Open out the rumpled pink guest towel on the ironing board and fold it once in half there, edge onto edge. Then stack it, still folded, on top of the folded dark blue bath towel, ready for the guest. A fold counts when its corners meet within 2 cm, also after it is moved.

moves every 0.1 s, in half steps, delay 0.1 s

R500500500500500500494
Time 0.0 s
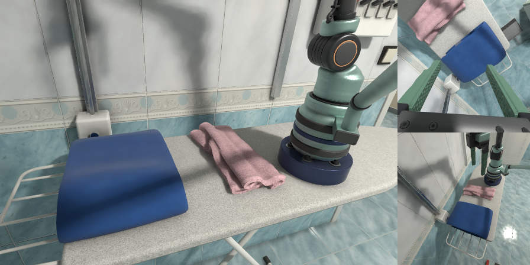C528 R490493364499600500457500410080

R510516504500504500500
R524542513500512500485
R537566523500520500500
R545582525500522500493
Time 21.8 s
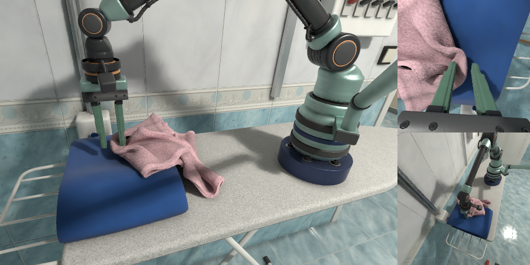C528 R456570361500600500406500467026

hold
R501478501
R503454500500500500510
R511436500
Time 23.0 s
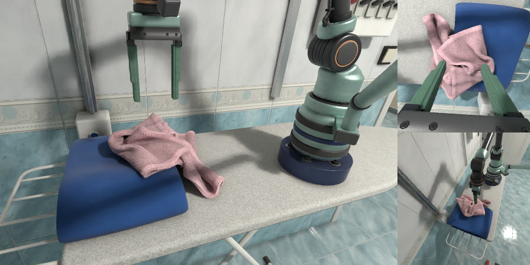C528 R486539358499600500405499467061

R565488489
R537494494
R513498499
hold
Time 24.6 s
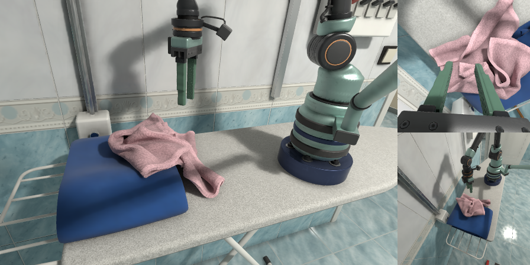C528 R494555390500600500471500404038

R497562562500440500497
R496572561500440500500
R496578555499442501500
R496574547500450503500
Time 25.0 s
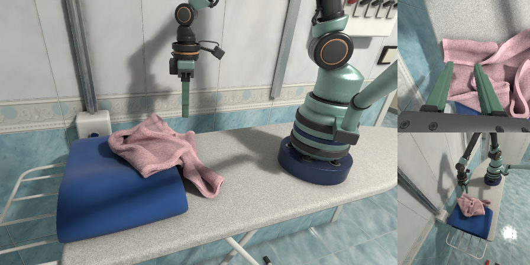C528 R494571403501600500515500401035

R496558535500462503500
R497534520500478500500
R499512507500492500500
R499500499
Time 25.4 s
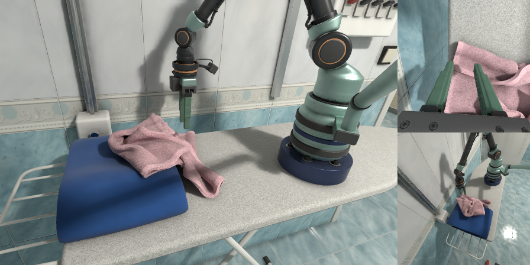C528 R493579408500600500532500405035

hold
hold
hold
R492516509500516500500
R482532516500532500500
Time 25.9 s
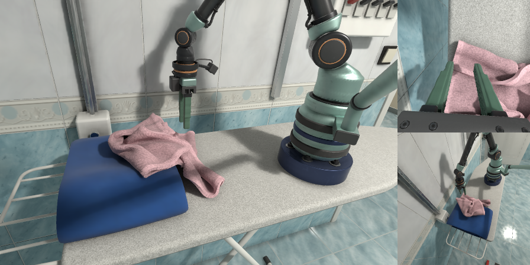C528 R493579408500600500531500405035

R484538513500526500500
R492536506500512500500
R497528503
R499518501
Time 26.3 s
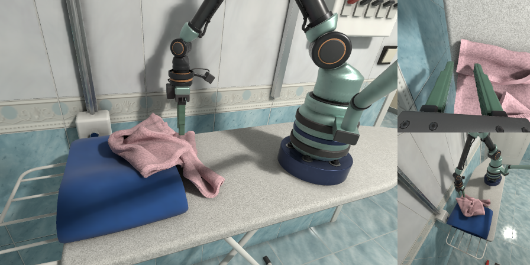C528 R490587410500600500516500401035

R500508500
hold
hold
R500500500
R500502500
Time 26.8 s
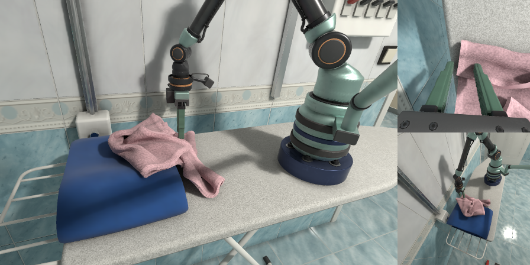C528 R490589410500600500516500401035

hold
R500502500
R500502500
R500502500
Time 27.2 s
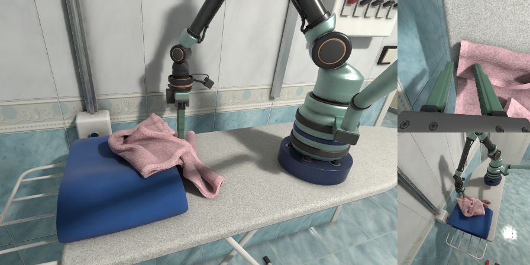C528 R490589410500600500516500401035

R500502500500500500483
hold
hold
hold
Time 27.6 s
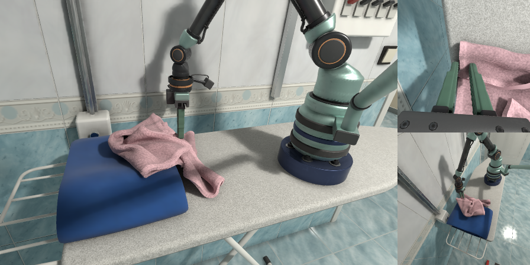C528 R490590410500600500516500401018

hold
R500502500
hold
R500502500
R500502500
R500502500
R500502500
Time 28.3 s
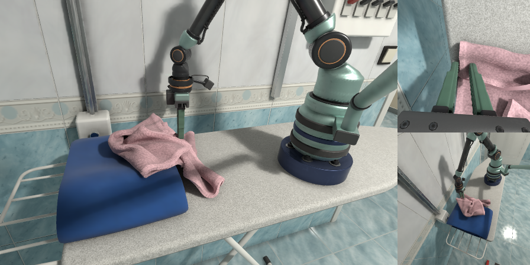C528 R490590410500600500516500401018

R500502500
R500502500
hold
R500502500
hold
hold
hold
R500502500
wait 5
R500502500
hold
hold
hold
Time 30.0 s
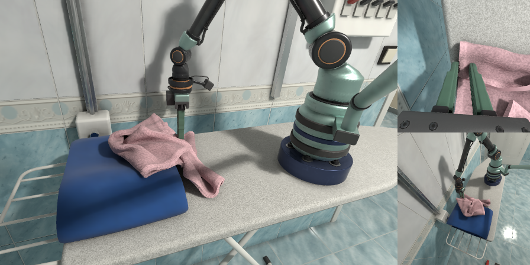C528 R490591410500600500516500401018

hold
hold
hold
hold
hold
R500502500
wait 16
R500502500500500500491
R500502500500500500491
R500502500501500501495
hold
hold
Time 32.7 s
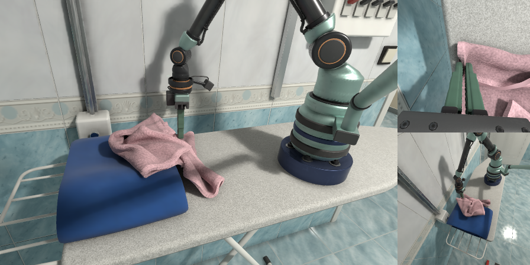C528 R490591410500600500516500401004

hold
hold
R500502500500502500490
hold
R500502500500500500500
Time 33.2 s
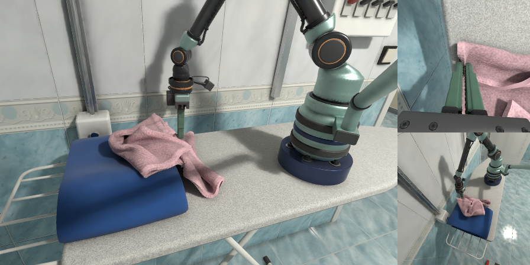C528 R490591410500600500515500401004

hold
hold
R503488503
R504474504
R508470506
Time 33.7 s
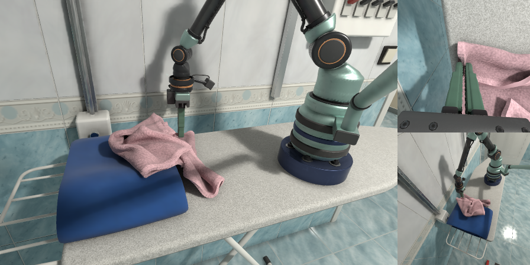C528 R491588411499600500516500401004

R514470506
R523474508499498499500
R530480510499496499500
R531488508500494500500
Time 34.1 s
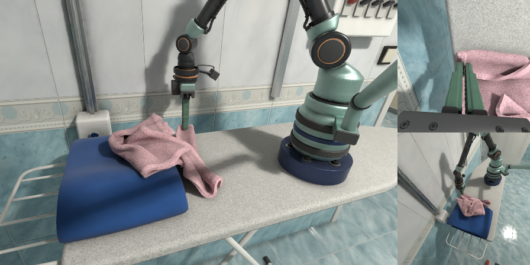C528 R495582412500600500517500401004

R528492508
R516496504
hold
hold
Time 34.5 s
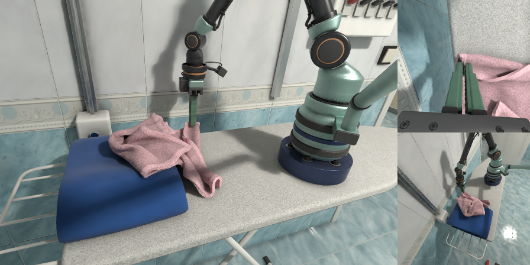C528 R499581414500600500519500402004

hold
R517496506499486499500
R537494511499472499500
R548494514500464500500
R555496515500458500500
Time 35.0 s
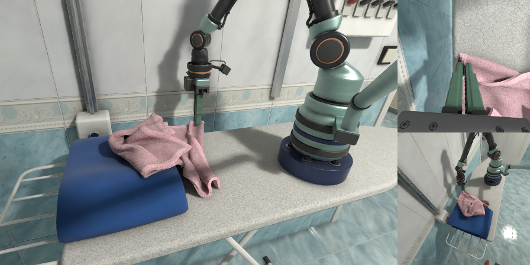C528 R506580416500600500535500406004

R557502517500456500500
R555506515500456500500
R555514515499456499500
R555520515499458499500
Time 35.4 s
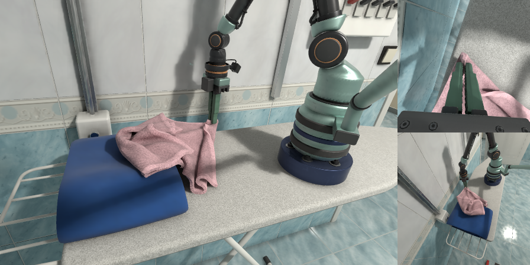C528 R518582420500600500563500423003

R554524514500464500500
R550526513500470500500
R540524511500478500500
R531520508500486500500
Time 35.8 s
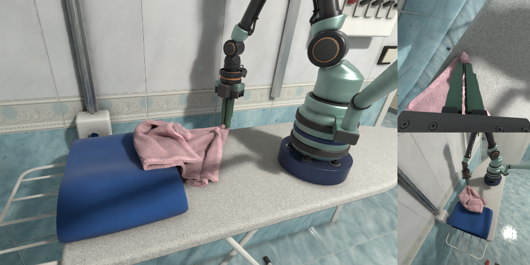C528 R527587422500600500578500438003

R517510506500492500500
hold
R500500500
hold
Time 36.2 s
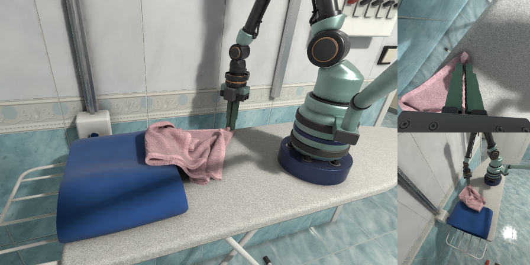C528 R531588423500600500581500441003

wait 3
R501494499500478500500
R501488496500456500500
R501488496500440500500
R503490494500432500500
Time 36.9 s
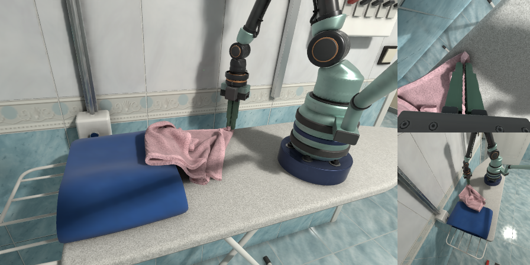C528 R531587423500600500592500460003

R504494496500428500500
R504498496500428500500
R506506497500428500500
R504512499500430500500
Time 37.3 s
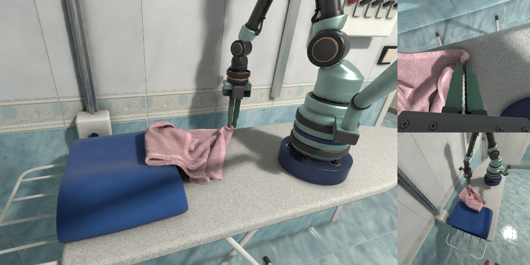C528 R532586422500600500599500512003

R506514500500440500500
R504514501500452500515
R503510500500472500500
hold
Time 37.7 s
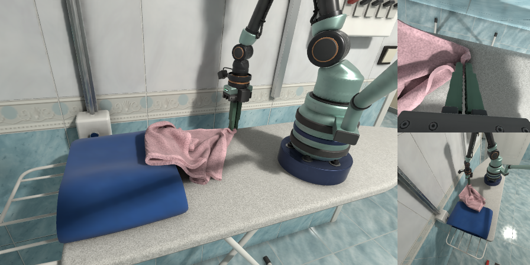C528 R533589422500600500586500550009

hold
hold
hold
R500476500499500499500
R500452500497502497503
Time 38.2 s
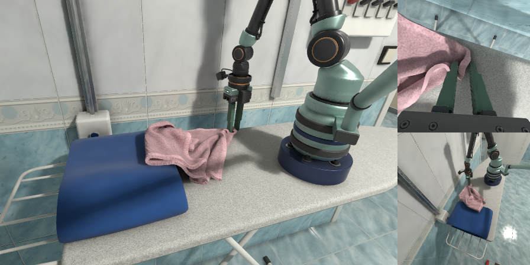C528 R533589422500600500585500552018

R499448496497508497500
R497458492497516497506
R493466482499530496500
R490470473499546496506
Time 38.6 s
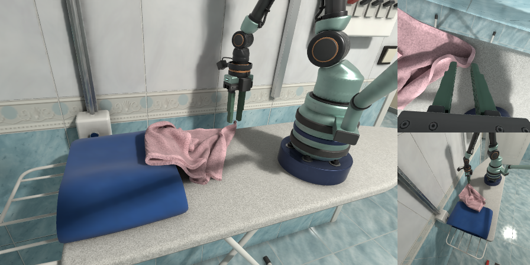C528 R532578420502600498590499544024

R486476466501560496500
R484480462503568494504
R483482458503574494500
R483488458504574496500
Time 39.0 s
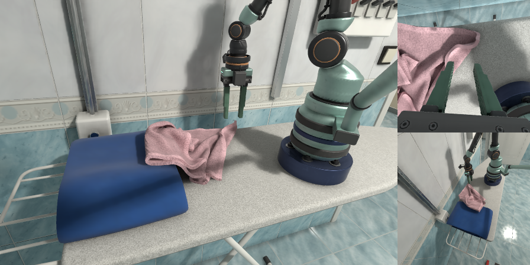C528 R529573412505600497600495500034

R486492458504570496500
R487496459504564496500
R487498462504560499500
R490500462504556499500
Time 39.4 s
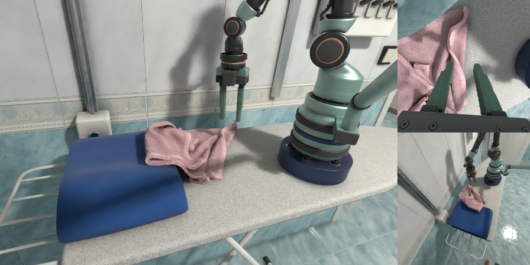C528 R526571402506600498587494452034

R493502459506554497500
R494502455504552496500
R497502455506550497500
R496504453506550497500
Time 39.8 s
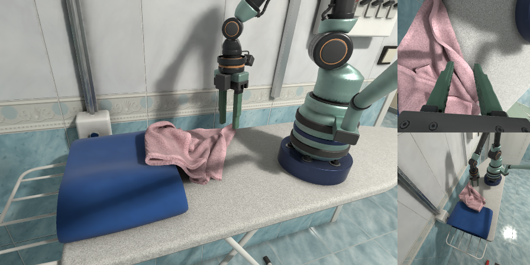C528 R524572392507600499562494421034

R494504455506550500500
R493504453507550501500
R491506452506550503500
R487508451504550504500
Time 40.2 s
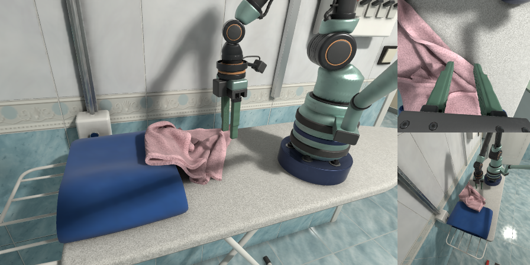C528 R523572381507600500529498404034

R484510451504550507500
R481516451503550508500
R482528456501544507500
R484536465500534506500
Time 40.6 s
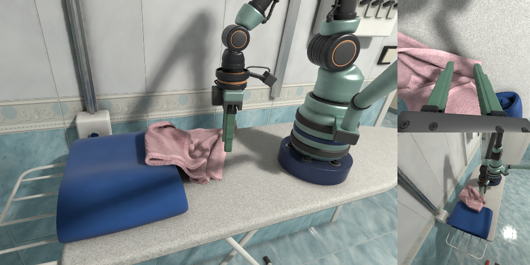C528 R519576370502600500493501400034

R490526482499518504500
hold
R500500500
R500498500500500500500
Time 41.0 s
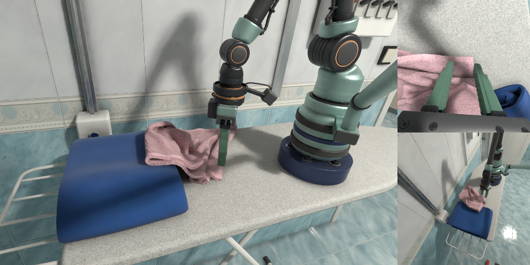C528 R518580366500600500481500402034

R500500500
R499504499500498500500
R494518494500490500500
R491532489500484500500
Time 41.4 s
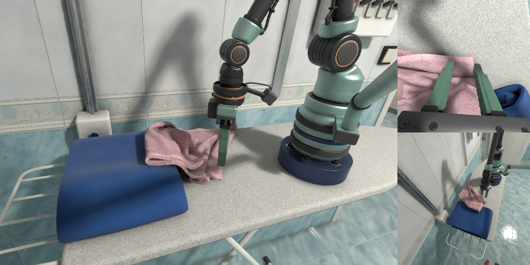C528 R517581366500600500482500402034

R493538490500488500500
R496536496
R500528500
R500516500
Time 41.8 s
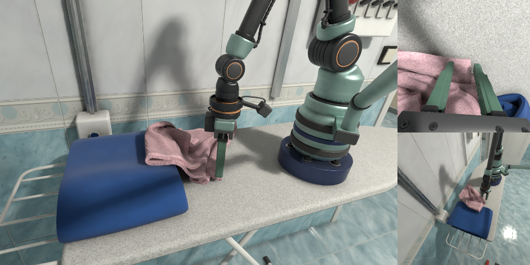C528 R516589364500600500489500401034

R500508500
hold
hold
hold
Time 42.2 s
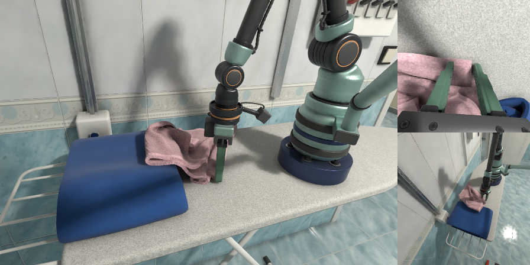C528 R516590364500600500489500401034

hold
R500502500
hold
R500502500
R500504500
hold
R500502500500498500490
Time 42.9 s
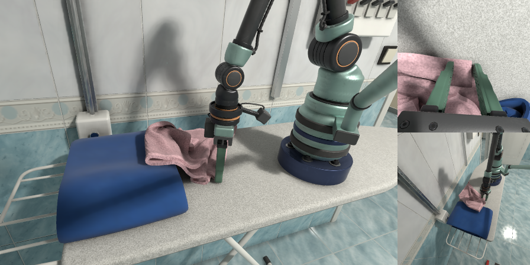C528 R516591364500600500489500401034

R500502500500498500490
R500502500500500500490
R500502500500500500490
R500502500500500500490
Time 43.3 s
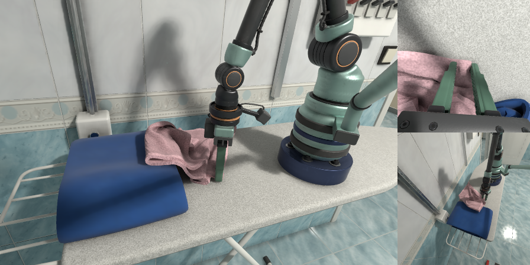C528 R516591364500600500490500401024

R500504500500500500490
hold
R500502500500500500503
R500502500500500500493
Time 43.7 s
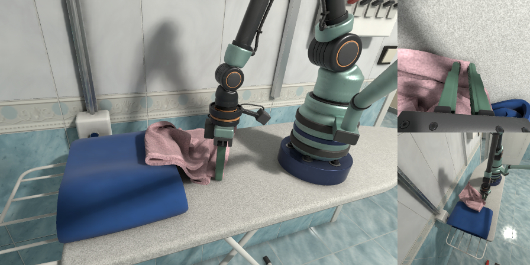C528 R516591364500600500490500401017

R500502500500500500491
R500502500500500500495
hold
R500504500
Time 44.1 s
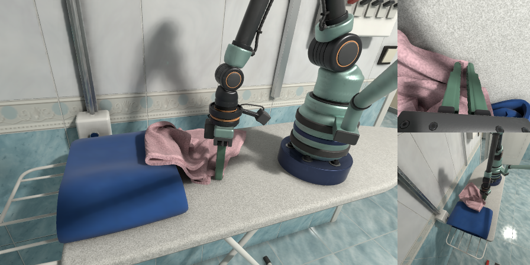C528 R516591364500600500490500401007

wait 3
R500502500
hold
hold
R508484497500496500500
R520468494500492500500
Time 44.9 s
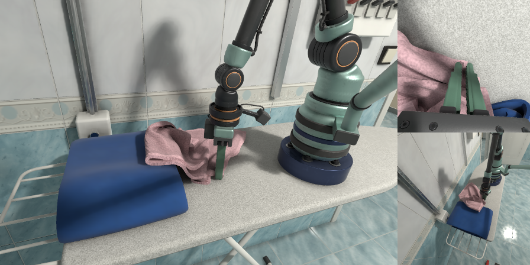C528 R516591364500600500490500401006

R534470491501488496500
R547482490503484489500
R559492489506478480500
R568496489508474472500
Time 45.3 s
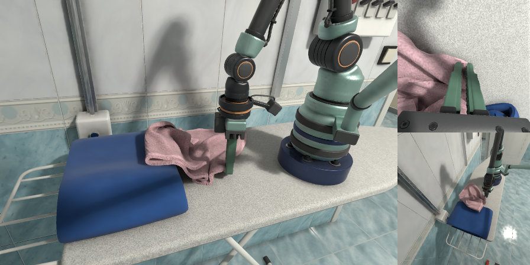C528 R523586362504600501498501400006

R568498491510472470500
R566502493510472473500
R564508496510474476500
R561514498510474479500
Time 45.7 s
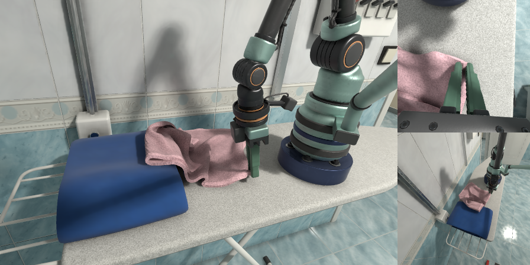C528 R540586359524596512522507403007

R548516500507478484500
R535514501506484489500
R520508503503490494500
hold
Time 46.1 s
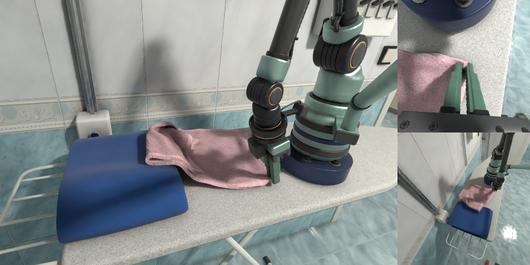C528 R550589359532592522537509408007

R499500501
hold
hold
R500500500
hold
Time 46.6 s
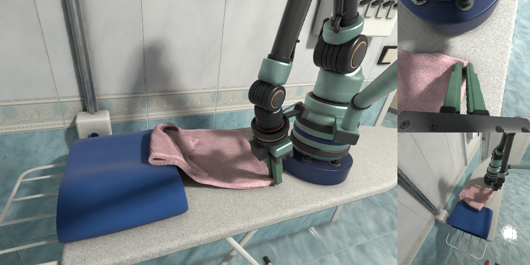C528 R550589359532592522538509408007

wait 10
R500500500500500500514
hold
hold
hold
hold
